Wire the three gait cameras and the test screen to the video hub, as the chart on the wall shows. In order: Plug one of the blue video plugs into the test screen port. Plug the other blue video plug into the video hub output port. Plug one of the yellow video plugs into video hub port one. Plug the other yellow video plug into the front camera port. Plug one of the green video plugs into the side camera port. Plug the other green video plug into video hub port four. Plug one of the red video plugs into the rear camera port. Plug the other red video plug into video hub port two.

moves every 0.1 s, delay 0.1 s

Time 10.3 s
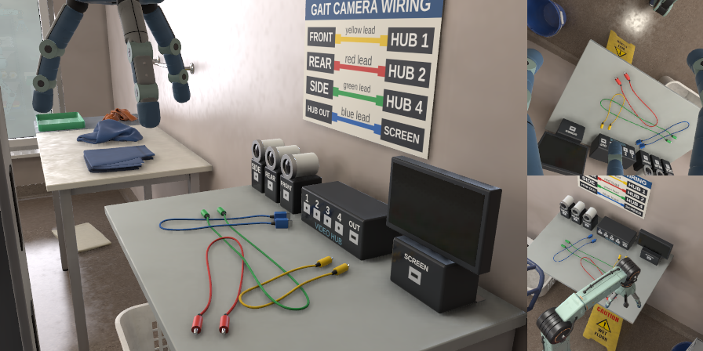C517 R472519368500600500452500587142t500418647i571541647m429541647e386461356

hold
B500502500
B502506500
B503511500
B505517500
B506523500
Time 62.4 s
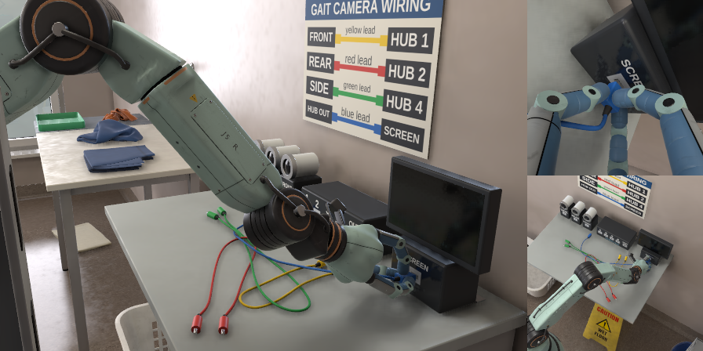C517 R560596426578550536559458431010t500485646i505503641m487513646e449504404

R506501503
hold
R506501503500500500500
R506501503
hold
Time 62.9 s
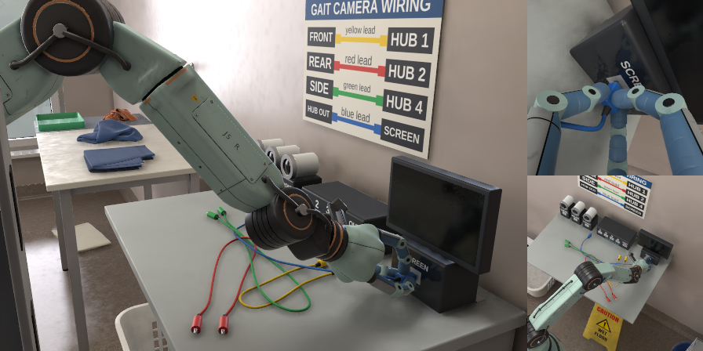C517 R560596426578551536559458431009t500485646i504503641m487512646e449504405

hold
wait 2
R507502503
R508502504
hold
R506501504
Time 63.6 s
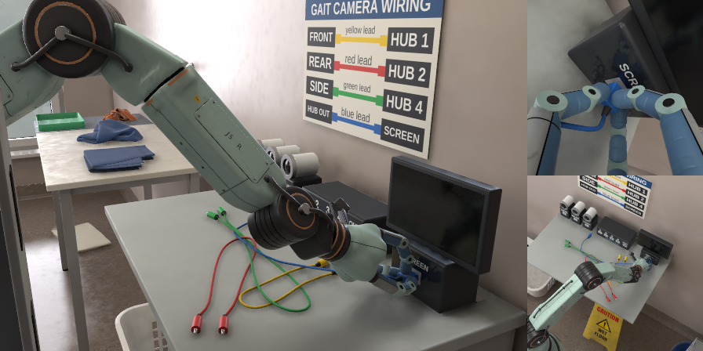C517 R561596426578551536559458431009t500485646i504503641m487512646e449505405

R505501503
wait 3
R506501503
hold
R507502503
hold
hold
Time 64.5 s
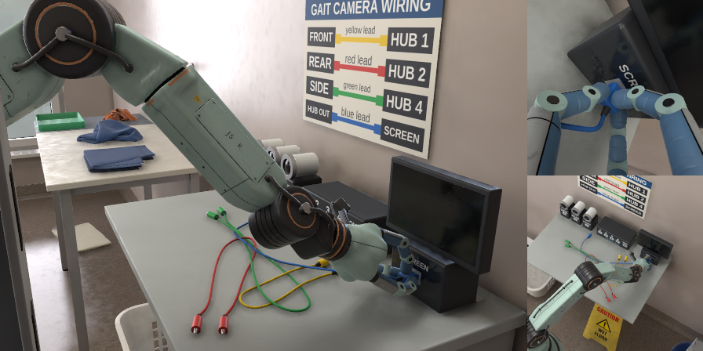C517 R561596427578551536559458431009t500485646i504503640m487512646e449505405

R506501503
R505501502
R504501502
R503500501
R501500501
R500500500
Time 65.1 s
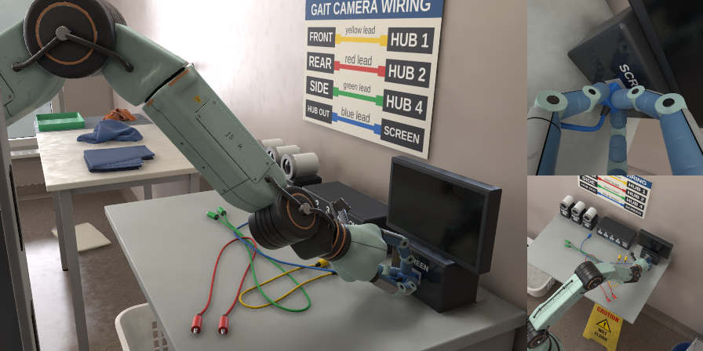C517 R561596426578551536559458431009t500485646i504503641m487512647e449505405

R500499500
hold
hold
Ri485491488m527480479
Rt500516491i492495494m520484486
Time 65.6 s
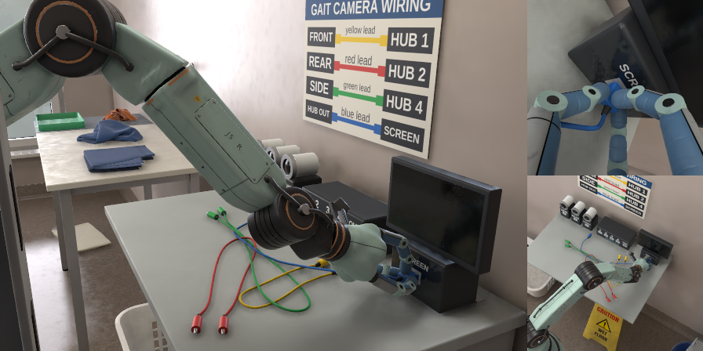C517 R561596426578551536559458431009t500485646i504503641m487513647e449504405

Rt500502497i506503502m505493495
Rt500492500i516509506m494500500
Rt500491500i518511506m492500500
Rt500492501i513508504m492500500
Rt500496500
Rt500499500m498500500
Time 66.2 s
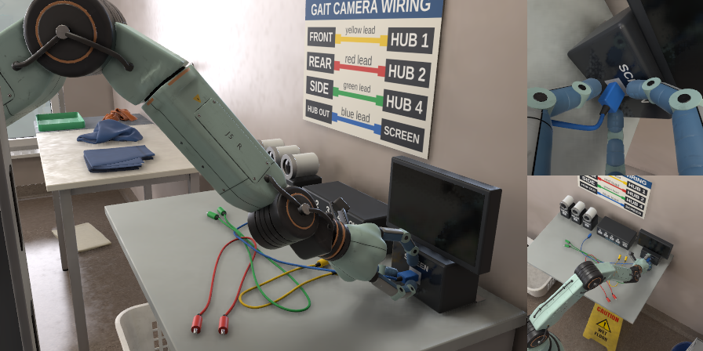C517 R561596426578551536559458431033t500475646i519512646m478512646e449504405

R500500500t500501500i503501501m500500501
Ri504501502
R499499499m501500500
R497497499i504502502
R495496498
R495495498i501501500
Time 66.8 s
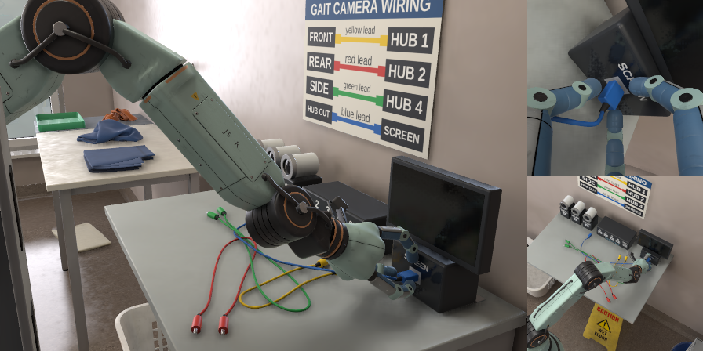C517 R560595426579550536559458431034t500476646i523513648m479512647e448503404

R495494498500500501500i499499499
R496492498499500502500i498499499
R496490498499500502500
R496490499499500503500
R497489500498500504500
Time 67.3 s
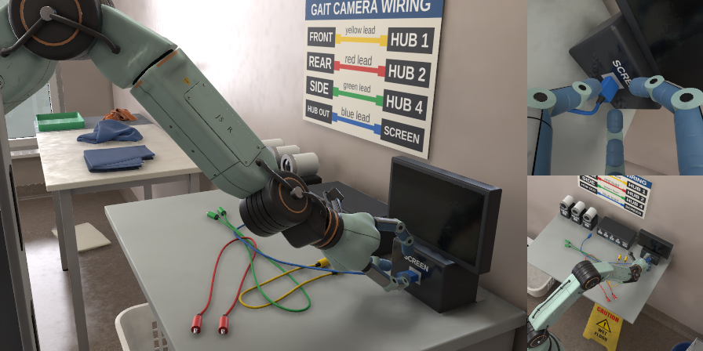C517 R557590425577553535560459432033t500476646i522512647m479512647e445498404

R499490501498500504500
R500491501499500503500
R500494501499500502500
R500496501
hold
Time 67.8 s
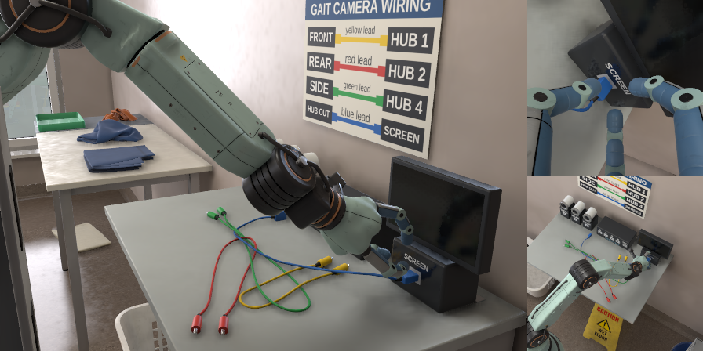C517 R557586425574558534562460432033t500476646i521512647m479512647e443496405

hold
hold
R499500502501501501500
R497499504502502501500
R493498508505503501500
R490497513508505502500
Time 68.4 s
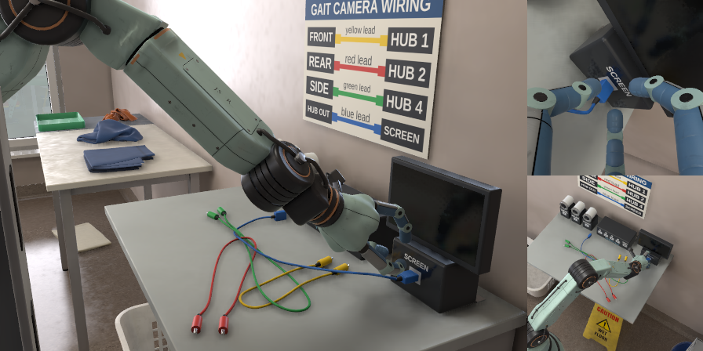C517 R555586427574558534561463429033t500476646i521512647m479512647e442495405

R487496518510507503500
R484496522512509503500
R482496523513510504500
R482497522513509504500
R482497523514509504500
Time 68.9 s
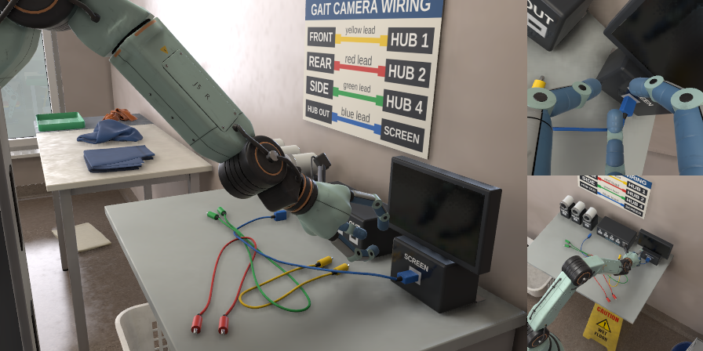C517 R547584438576555534550484415033t500476646i521512647m479512647e436489411

R482498524513509505500
R484496524513509505500
R485496523513509505500
R486498524512508505500
R485499525512508505500
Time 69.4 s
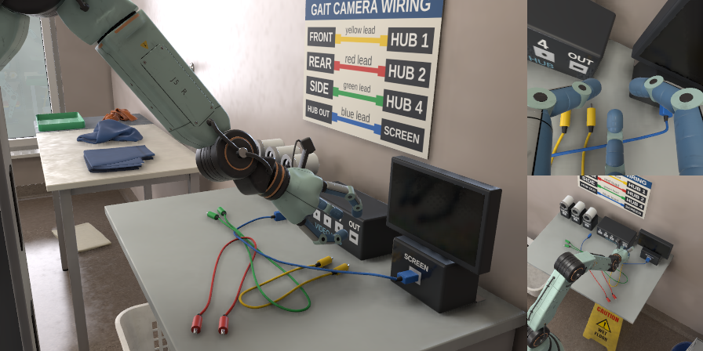C517 R538582451577554535535511407033t500476646i521512647m479512647e431486416

R485499524512508505500
R486499522512508505500
R487499522512508505500
R487500523512508505500
R486500524512508505500
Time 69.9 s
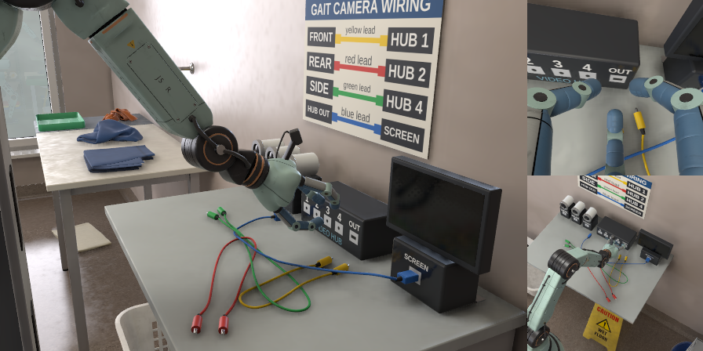C517 R530582463577553535518534408033t500476646i521512647m479512647e427484422

R486500524512508505500
R486501525513508505500
R485502525513509505500
R485502525514509505500
R486501525514509505500
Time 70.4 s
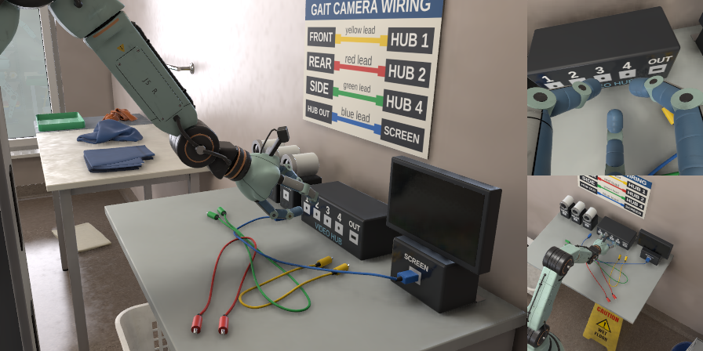C517 R522582477578552535499557418033t500476646i521512647m479512647e424484428

R488502526515509506500
R489503527515509506500
R489503527515509506500
R490504525514509506500
R490505525514509506500
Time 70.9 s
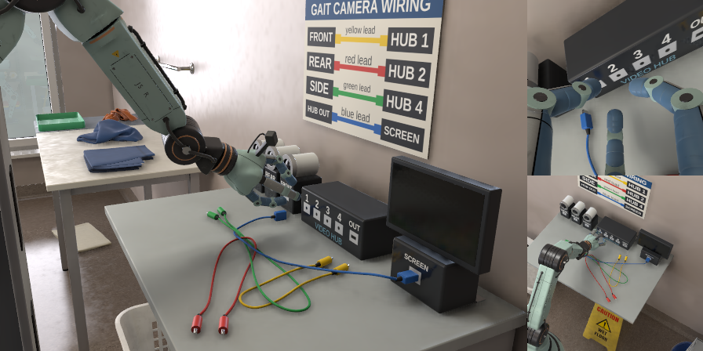C517 R516584491578552535478576438033t500476646i521512647m479512647e422485435

R491505525514509505500
R491504524513509505500
R491504523513508505500
R492505521512507504500
R494507519511507504500
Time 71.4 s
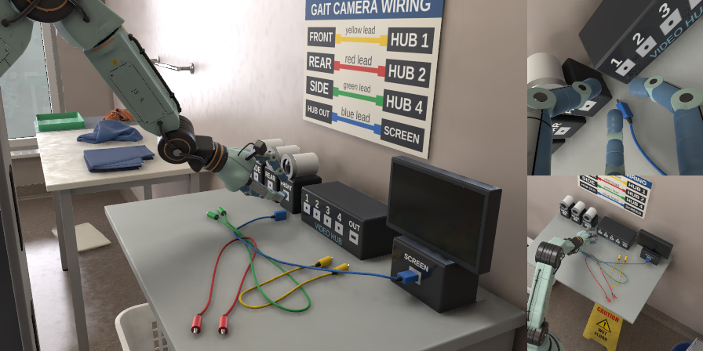C517 R511586503579550536462585463033t500476646i521512647m479512647e421489442

R497509516509506504500
R499511514508505503500
R501516511506504502500
R503519509504502502500
R502516506503501501500
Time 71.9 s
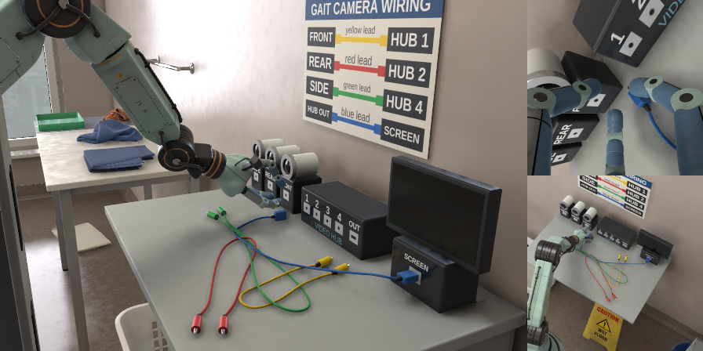C517 R511594511579550535455586478033t500476646i521512647m479512647e423495448

R501510503
R500505501
hold
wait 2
Rt500504500i496498500m504498500
R501502500500500501500
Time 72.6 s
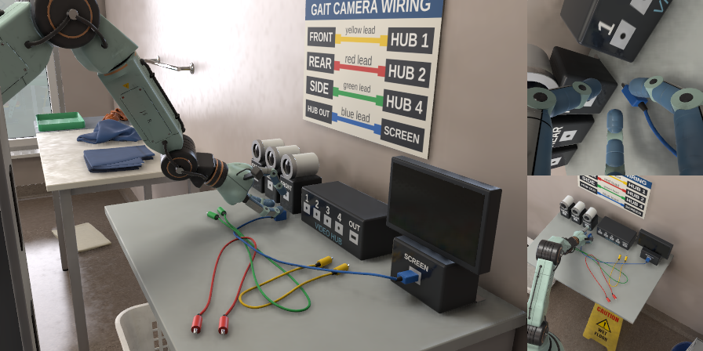C517 R511597511579550536455587479033t500476646i521512647m479512647e424497449

R501503500t500504500i496498500m504498500
R501504499t500505498i493496497m507496497
R501506499500500501500t500501500i499499500m501499500
R502508499499499501500t500506498i491495496m509495496
R502509500499499501500t500498501i502501501m498501501
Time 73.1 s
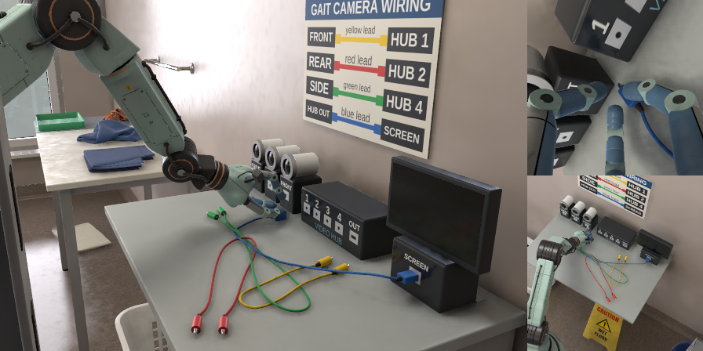C517 R511599511578551536453586479019t500482646i515509646m485509645e425499450

R501509500t500504499i495497498m505497498
R501507500500499501500t500497501i504503502m495503502
R501505500t500498501i503502502m496503502
R501504500500500501500i504503502m495504503
Rm498502501
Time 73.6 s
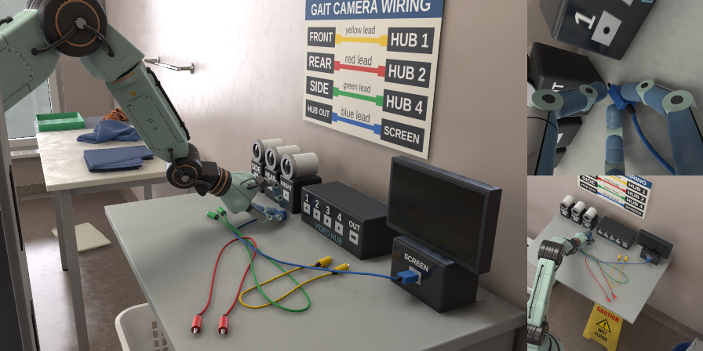C517 R512603511577553536452585478020t500481646i515509646m484509646e427501450

hold
Rm501500499
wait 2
Rt500505500i495497500m504498500
hold
Rt500505500m503498500
Rt500505500i495497499m504497500
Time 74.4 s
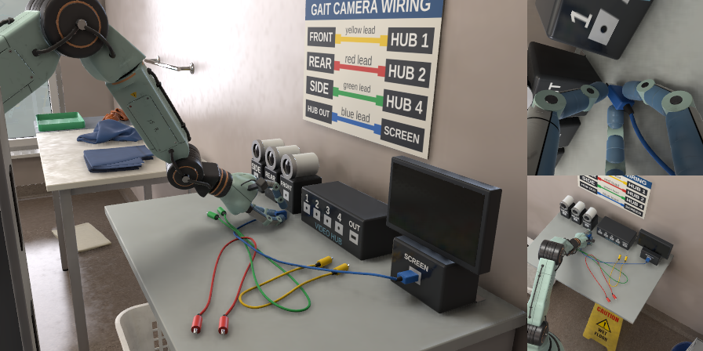C517 R512603511577553536452585478015t500485647i513508647m486508646e427501450

Rt500501500i498499499m500499500
Rt500503498i493496496m506497497
Rt500508495i486493492m513493492
Rt500514491i479489486m520489486
Rm520490487
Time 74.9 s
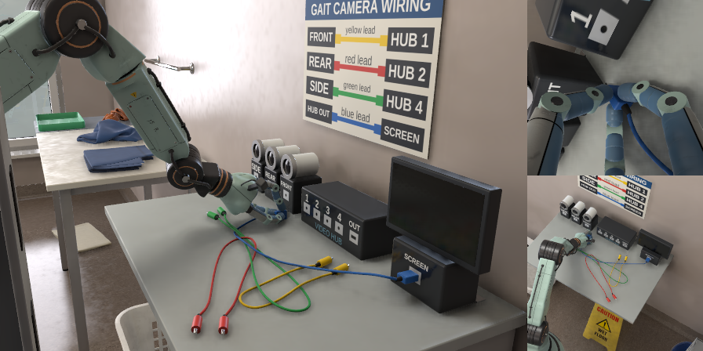C517 R512603511577553536452585478008t500490645i511505646m487506646e427501450

Rt500512493
Rt500511494
Rm520491488
hold
R500499500499500500500
R499497499498500499500
R498493499497500498500
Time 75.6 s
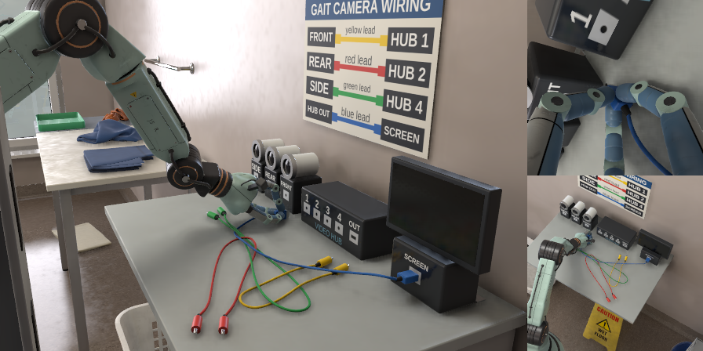C517 R512603511577553536452585477006t500491644i510504645m488505645e427501450

R497487499494500497500
R497484499491500497500
R496485498489500496500
R497487495488500495500i480492487m520492488
R499490491487499494500
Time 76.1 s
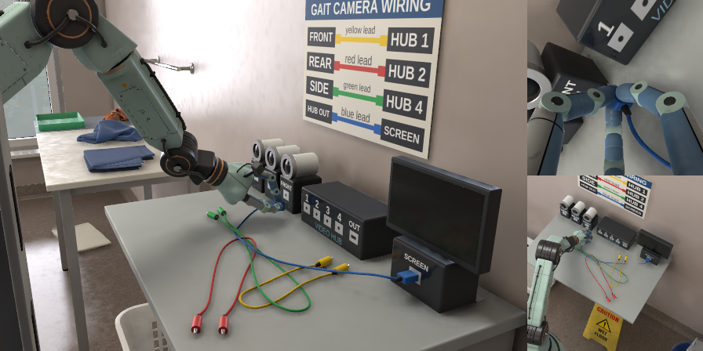C517 R510596510580553528458583464006t500491644i510504645m488505645e422496450

R502492487486499494500
R505493482486499494500
R507493479486499495500
R509493476486499495500
R510495474485498495500
